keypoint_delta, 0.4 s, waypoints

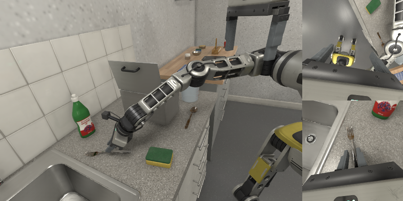R -224 459 488, -65 75 12, 2 -14 99, 23. L 217 102 393, 0 100 0, -27 0 96, 110. Camera 504, -5 48 88, 99 11 0

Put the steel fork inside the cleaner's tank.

R498526504500499505500500496 L500500500
